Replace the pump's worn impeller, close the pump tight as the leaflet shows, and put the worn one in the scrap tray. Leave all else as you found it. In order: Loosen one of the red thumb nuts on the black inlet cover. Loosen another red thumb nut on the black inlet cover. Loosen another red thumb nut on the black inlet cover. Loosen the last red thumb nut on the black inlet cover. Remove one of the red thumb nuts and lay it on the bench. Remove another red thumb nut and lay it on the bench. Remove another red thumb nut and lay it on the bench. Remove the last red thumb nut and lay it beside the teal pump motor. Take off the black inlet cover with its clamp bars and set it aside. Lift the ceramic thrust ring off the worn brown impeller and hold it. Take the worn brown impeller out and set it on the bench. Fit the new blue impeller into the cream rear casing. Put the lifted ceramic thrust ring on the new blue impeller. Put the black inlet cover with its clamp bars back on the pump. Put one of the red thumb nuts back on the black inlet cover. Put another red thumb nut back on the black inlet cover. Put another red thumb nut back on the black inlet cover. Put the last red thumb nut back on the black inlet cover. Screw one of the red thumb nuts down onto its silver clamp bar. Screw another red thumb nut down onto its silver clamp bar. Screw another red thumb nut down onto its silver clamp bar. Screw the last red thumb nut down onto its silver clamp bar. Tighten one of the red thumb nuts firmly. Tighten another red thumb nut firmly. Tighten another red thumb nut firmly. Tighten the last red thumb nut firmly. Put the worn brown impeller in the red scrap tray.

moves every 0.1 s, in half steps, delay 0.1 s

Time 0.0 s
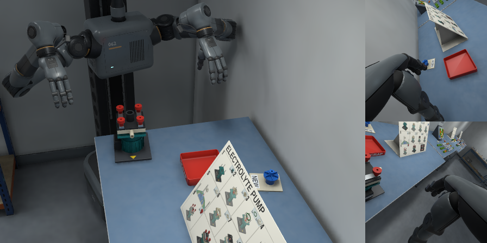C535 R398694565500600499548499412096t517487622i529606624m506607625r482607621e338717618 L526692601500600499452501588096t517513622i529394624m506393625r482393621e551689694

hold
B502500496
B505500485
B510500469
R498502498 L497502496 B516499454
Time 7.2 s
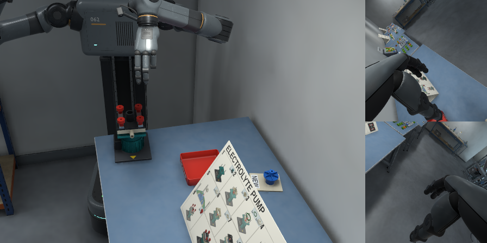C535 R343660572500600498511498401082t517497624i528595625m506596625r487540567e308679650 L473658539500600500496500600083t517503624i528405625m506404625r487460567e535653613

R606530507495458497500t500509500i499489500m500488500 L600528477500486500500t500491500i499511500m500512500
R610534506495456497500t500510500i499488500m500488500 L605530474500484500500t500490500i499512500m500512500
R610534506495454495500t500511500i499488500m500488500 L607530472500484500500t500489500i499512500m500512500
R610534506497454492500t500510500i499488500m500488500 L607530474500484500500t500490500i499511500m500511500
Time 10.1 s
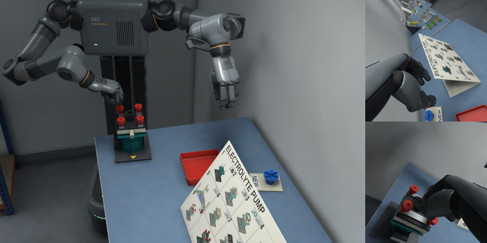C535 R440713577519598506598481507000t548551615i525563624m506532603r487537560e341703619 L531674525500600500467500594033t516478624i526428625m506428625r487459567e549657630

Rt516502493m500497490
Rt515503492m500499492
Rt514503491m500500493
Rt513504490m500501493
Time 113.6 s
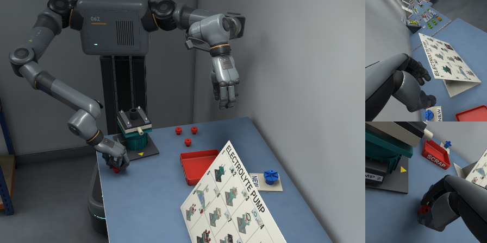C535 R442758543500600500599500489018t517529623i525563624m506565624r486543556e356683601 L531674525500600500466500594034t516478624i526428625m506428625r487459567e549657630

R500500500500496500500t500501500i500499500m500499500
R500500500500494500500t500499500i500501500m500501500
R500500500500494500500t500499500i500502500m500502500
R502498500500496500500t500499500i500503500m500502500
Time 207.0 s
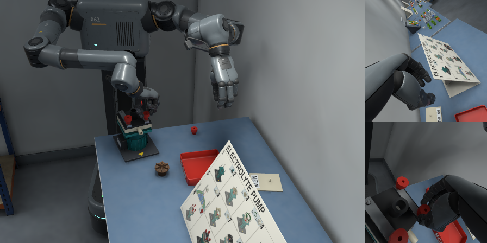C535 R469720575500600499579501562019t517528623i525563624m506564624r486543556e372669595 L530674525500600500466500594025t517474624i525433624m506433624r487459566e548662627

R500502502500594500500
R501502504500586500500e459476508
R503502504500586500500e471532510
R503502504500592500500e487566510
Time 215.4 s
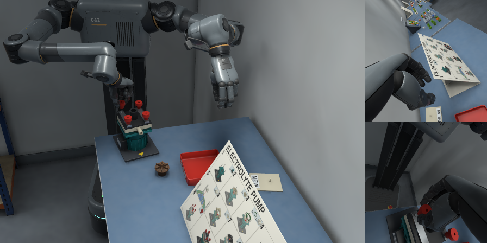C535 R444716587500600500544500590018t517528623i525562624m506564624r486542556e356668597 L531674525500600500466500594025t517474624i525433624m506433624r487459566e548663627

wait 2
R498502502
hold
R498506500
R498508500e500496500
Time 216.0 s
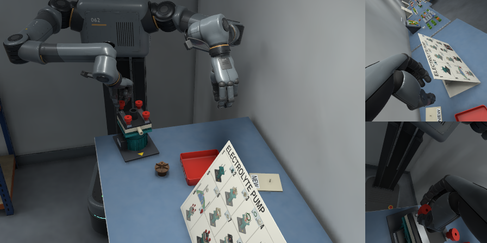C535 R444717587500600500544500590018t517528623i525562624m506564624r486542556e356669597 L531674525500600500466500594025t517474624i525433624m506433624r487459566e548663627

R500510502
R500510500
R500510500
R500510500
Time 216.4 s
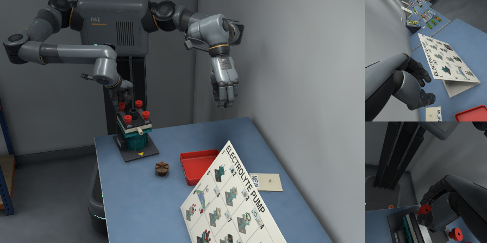C535 R444719587500600500544500590018t517528623i525562624m506564624r486542556e356669597 L530674525500600500466500594025t517474624i525433624m506433624r487459566e548662627

R500512500
R500510500
hold
hold
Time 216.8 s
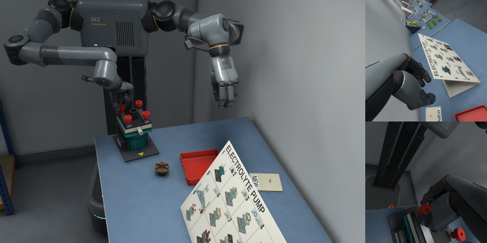C535 R444721587500600500544500590018t517528623i525562625m506564624r486542556e356670598 L530674525500600500466500594025t517474624i525433624m506433624r487459566e548662627

hold
R500502500500524500500
R500500500500552500500
R500500500500576500500e439490523
R500502500500594500500
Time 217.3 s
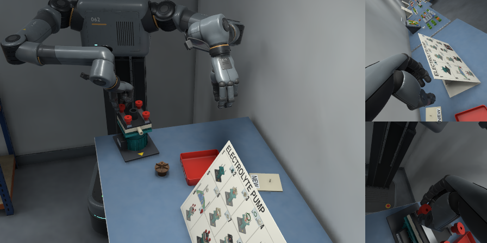C535 R444721587500600500560500580018t517528623i525562625m506564624r486542556e351670599 L531674525500600500466500594025t517474624i525433624m506433624r487459566e548662627

R500502500500600500500
R500502500500598500500
R500502500500594500500
R500502502500590500500e466532527
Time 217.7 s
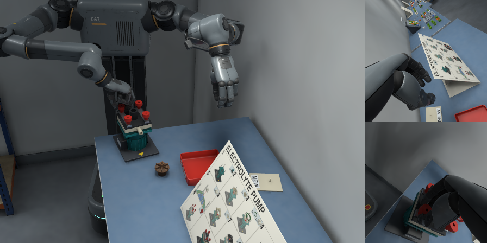C535 R445721588499600500598501521018t517529623i525562625m506564624r486542556e337665606 L531673525500600500466500594025t517474624i525433624m506433624r487459566e548662627

R500502500500592500500e481572523
R500502500498598500500
R500502500498602500500
R500502500498604500500
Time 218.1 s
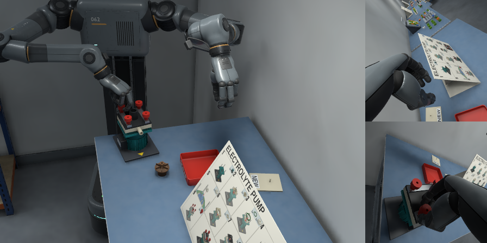C535 R445721588500600500584500445018t517529623i525562625m506565624r486542556e335678610 L531674525500600500466500594025t517474624i525433624m506433624r487459566e548662627

R498500500500586500500
R498500502500544500500
hold
hold
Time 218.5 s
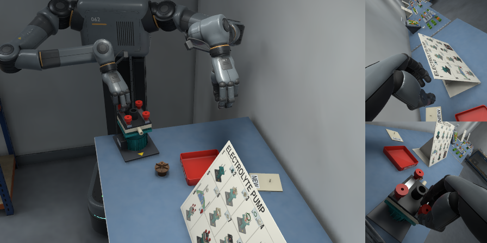C535 R445721587501600500549500413018t516529623i525562625m506565624r486542556e341683607 L531674524500600500466500594025t517474624i525433624m506433624r487459566e548662627

hold
R498500502500500500500
hold
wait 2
R498500502500498502500t501508498i500495498m500494498
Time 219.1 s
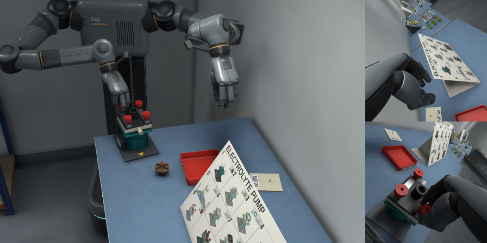C535 R445721587501600500549499413018t517529623i525562625m506565624r486542556e341683607 L531674524500600500466500594025t517474624i525433624m506433624r487459566e548662627

R496500503500496502500t500502500i500499500m500499500
R496500503500496502500t500499500i500501500m500501500
R496500503500496500500t500499500i500501500m500501500
R498500502500494500500t500498500i500501500m500502500
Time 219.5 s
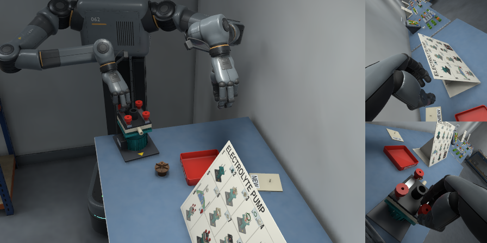C535 R445721588500600500551500414021t517528623i525564625m506567625r486542556e341683607 L531674525500600500466500594025t517474624i525433624m506433624r487459566e548662627

R498500500500494500500t500497500i500502500m500502500
R498496500500494500500t500493500i501509500m500506500r500499502
R498492500500494500500t500494500i501510499r500499505
R500486500i501507499r500499505
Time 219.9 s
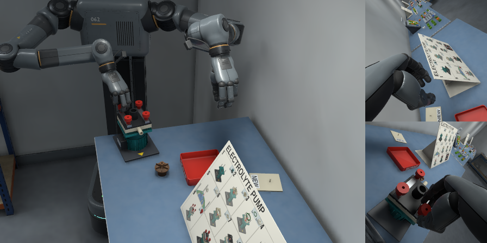C535 R445720588500600500555500416030t517523623i526570625m506571625r487542557e340682608 L530674525500600500466500594025t517474624i525433624m506433624r487459566e548662627

R500480500i500502500r500499506
R500468500i500499500r500499505
R500462500r500499504
R500476502i500499500r500500503
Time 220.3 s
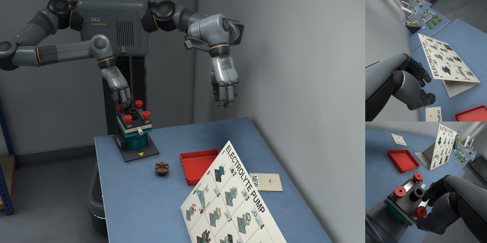C535 R445714588500600500555499417036t517521623i526573624m506573625r487540565e340679607 L530674525500600500466500594025t517474624i525433624m506433624r487459566e548662627

R500492502
hold
hold
R496496488497462494500t500502500i500498500m500496499
R491494477494424489500t500508500i499492500m500494499
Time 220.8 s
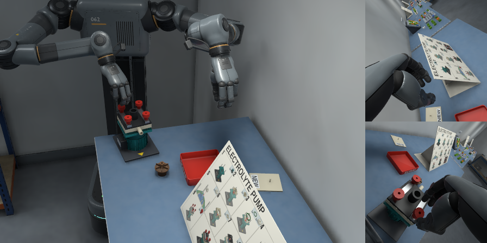C535 R445713588500600500555500417036t517521623i526573624m506573625r487540567e340679607 L530674525500600500466500594025t517474624i525433624m506433624r487459566e548662627

R484496472496414484500t500510500i499490500m500495500e433466542
R484500472497416482500t500503500i500495500m500496500
R488500471499422482500t500503500i500496500m500496500
R490502471500428484500t500498500i500499500m500499500
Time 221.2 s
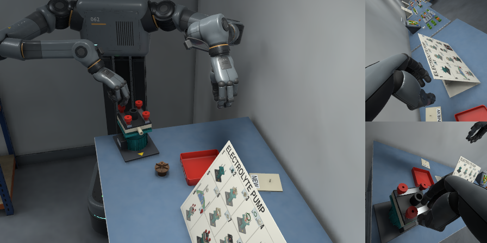C535 R443712583509600499592491462021t517528623i525565625m506568624r487540567e328672614 L530673525500600500466500594025t517474624i525433624m506433624r487459566e548662627

R492502475502434484500t502515496i499492498m500494498r500500499e517522489
R496500486502458488500t500502500i500499500m500498500r500499500
R497500496501484496500t502515496i499492498m500492498r500500499
Rt499495502i500503501m500500501r500500501
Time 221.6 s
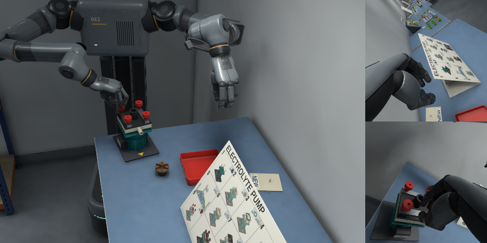C535 R441713578519598506598481506009t518536622i525560624m506563623r487540566e330674613 L531674524500600500466500594025t517474624i525433624m506433624r487459566e548662627

Rt501508498i500496499m500496499r500500499
Rt499492502i500505501m500503501r500500501
hold
Rm500503501
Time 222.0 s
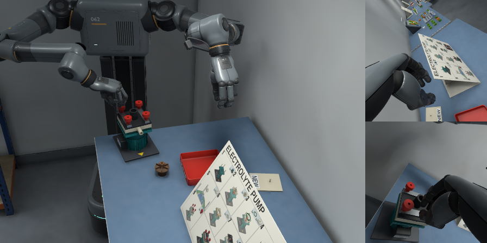C535 R441713578518598506598481507005t518538622i525559624m506560623r487540566e331674612 L531674525500600500466500594025t517474624i525433624m506433624r487459566e548662627

R500500500
hold
hold
hold
Rt507505501m500492500r500497492
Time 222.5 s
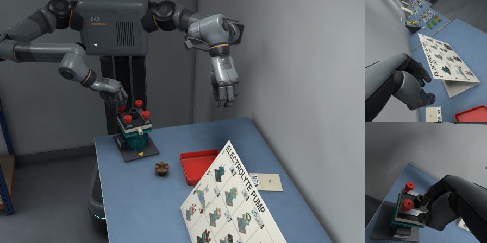C535 R441713578518598506598481507015t517531623i525563624m506563624r487540567e331674612 L530674525500600500466500594025t517474624i525433624m506433624r487459566e548662627

Rt521521494m500480488
Rt521520494m500480488
Rt519515493m500481486
R500500500t517506494m500484484
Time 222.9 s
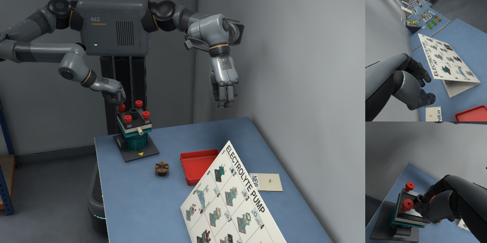C535 R441713578518598506598481507000t539549618i525563624m506541612r487537559e331674612 L530674525500600500466500594025t517474624i525433624m506433624r487459566e548662627

Rt517503495m500486484
Rt516502494m500490486
Rt516502493m500496489
Rt515502492m500499491
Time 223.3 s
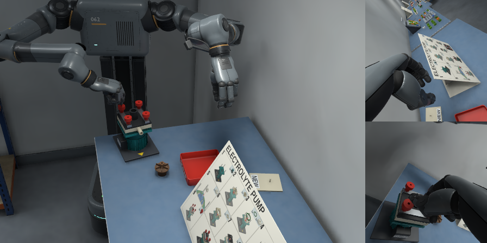C535 R441713578518598506598481507000t557552612i525563624m506527596r487537559e331674612 L530674525500600500466500594025t517474624i525433624m506433624r487459566e548662627

Rt515503491m500500492
Rt514504490m500501493
Rt513504489m500501493
R500502500t512505488m500502493
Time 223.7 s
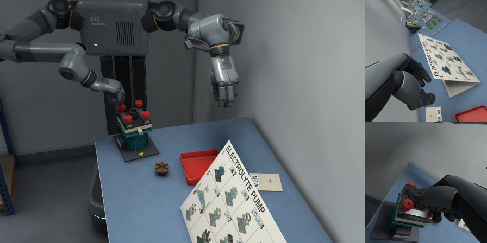C535 R441713578518598506598481507000t576556601i525563624m506527585r487537559e331674612 L530674525500600500466500594025t517474624i525433624m506433624r487459566e548662627

R500512500t510506487m500502493
R500524500t509506487m500503494
R500532498t508507486m500503494
R500534498t507507486m500504495
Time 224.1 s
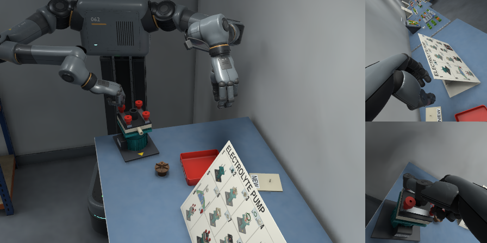C535 R441716578518598506598481507000t589563585i525563624m506530576r487537559e331676613 L530674525500600500466500594025t517474624i525433624m506433624r487459566e548662627

R498528500t506507485m500504494
R498520500t504507486m500504495
R500510500m500504495
Rm500504495
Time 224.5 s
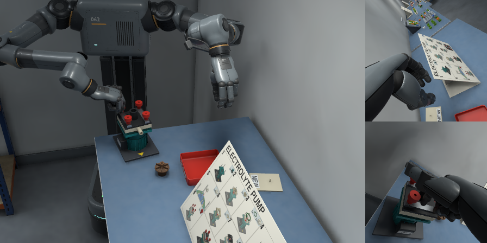C535 R441722578518598507598481507000t597572567i525563624m506536569r487537559e331678613 L530674525500600500466500594025t517474624i525433624m506433624r487459566e548662627

Rm500504496
hold
R496500503
R486500512
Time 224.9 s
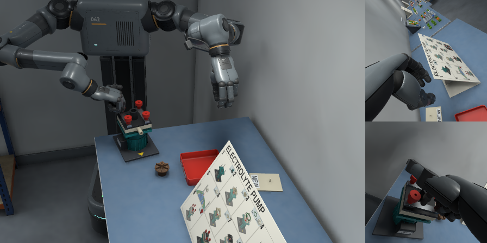C535 R441722578518598506598481507000t597573564i525563624m506540564r487537559e331679613 L530674525500600500466500594025t517474624i525433624m506433624r487459566e548662627

R475498522
R476498528
R485500535
R498500539
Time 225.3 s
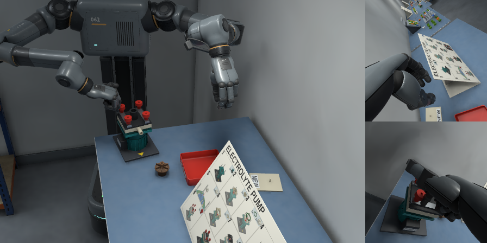C535 R437722581519598506598481507000t597573564i525560624m506540564r487537559e327678617 L530674524500600500466500594025t517474624i525433624m506433624r487459566e548662627

R508500539
R521502533
R531502520
R535502505
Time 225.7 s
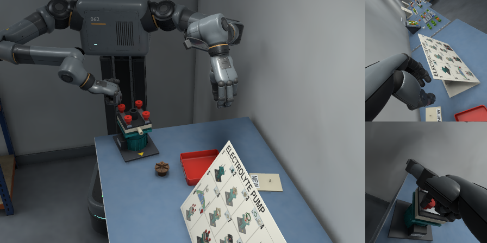C535 R438722589519598506598481507000t597573564i524557623m506540564r487537559e325677619 L530673525500600500466500594025t517474624i525433624m506433624r487459566e548662627

R533502491
R527502478
R517500467
R505500465
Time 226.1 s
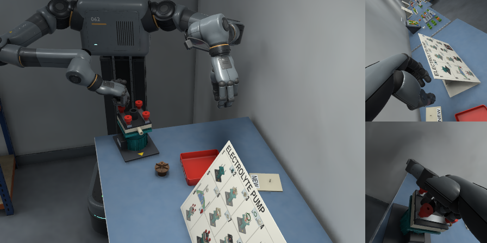C535 R445722586518598507598481508000t597573564i525565625m506540564r487537559e331680613 L531674525500600500466500594025t517474624i525433624m506433624r487459566e548662628

R493500467e505492493
R482500474
R473500482
R469500496
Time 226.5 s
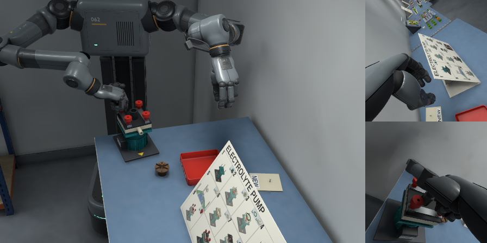C535 R443722580518598506598481507000t597573564i525565625m506540564r487537559e331678613 L531674525500600500466500594025t517474624i525433624m506433624r487459566e548662628

R469500509
R475500522
R483500535
R496500543
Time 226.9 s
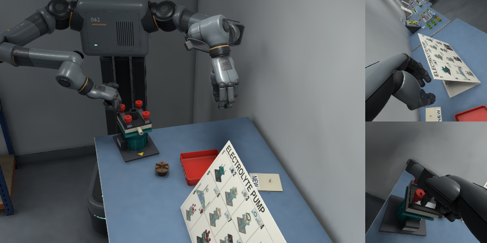C535 R437722581519598506598481506000t597573564i525561624m506540564r487537559e327678617 L530674524500600500466500594025t517474624i525433624m506433624r487459566e548662627

R508502541
R521502531
R533502519 L506502499
R537502505
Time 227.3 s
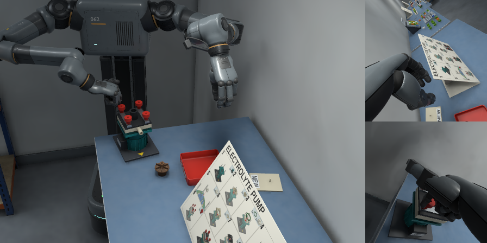C535 R438722588518598506598481507000t597573564i524557623m506540564r487537559e325677619 L530673525500600500466500594025t517474624i525433624m506433624r487459566e548662627

R535502491
R527500478
R517500467 L500500498
R505500465
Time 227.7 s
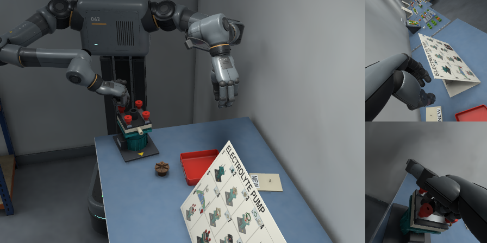C535 R445722587518598507598481508000t597573564i525564625m506540564r487537559e330679614 L531673525500600500466500594025t517474624i525433624m506433624r487459566e548662628

R493500467
R482500476
R473500484 L496498501
R469500496i500499500
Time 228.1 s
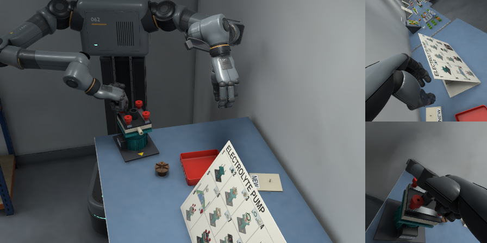C535 R443722580518598506598481507000t597573564i525565625m506540564r487537559e332680613 L531674525500600500466500594025t517474624i525433624m506433624r487459566e548662628

R469500509e476488518 L500500502
R475500522 L500500502
R485500535
R496500543
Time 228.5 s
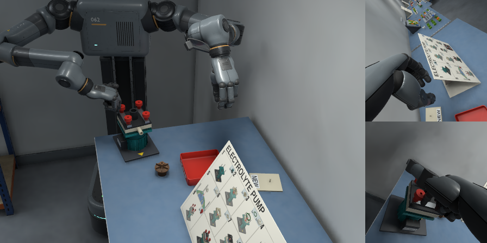C535 R437722581519598506598481506000t597573564i525561624m506540564r487537559e327678617 L530674524500600500466500594025t517474624i525433624m506433624r487459566e548662627

R508502541
R523502531
R533502521 L506502499
R537500505
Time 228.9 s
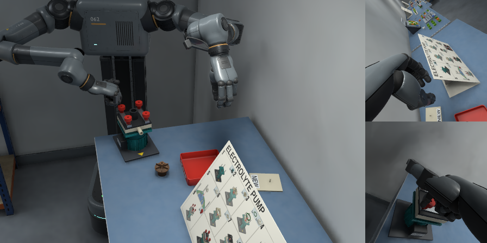C535 R439722589518598506598481507000t597573564i524557623m506540564r487537559e326678618 L530673525500600500466500594025t517474624i525433624m506433624r487459566e548662627

R535500491
R527500478
R518500469 L498500498
R505500467
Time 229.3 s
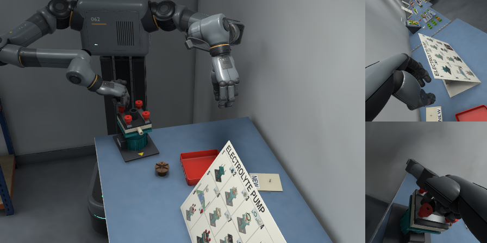C535 R445723586518598507598481508000t597573564i525564625m506540564r487537559e330679614 L531673525500600500466500594025t517474624i525433624m506433624r487459566e548662628

R493500467
R483498470
R476498475
R482500486 L498500500
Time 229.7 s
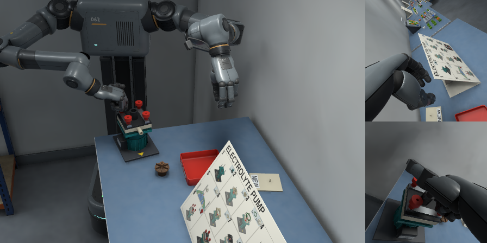C535 R443722579518598506598481507000t597573564i525564625m506540564r487537559e332680613 L531674525500600500466500594025t517474624i525433624m506433624r487459566e548662627

R495500495 L500500500
hold
hold
R486500512e485490510
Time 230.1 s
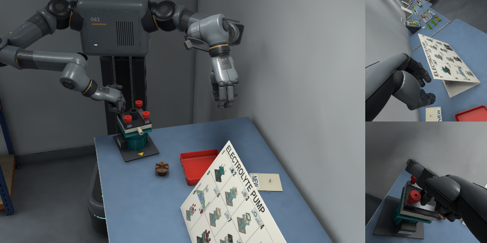C535 R441722578518598506598481507000t597573564i525563625m506540564r487537559e331680613 L530674524500600500466500594025t517474624i525433624m506433624r487459566e548662627

R471498522
R472498526
R483500533
R495500537
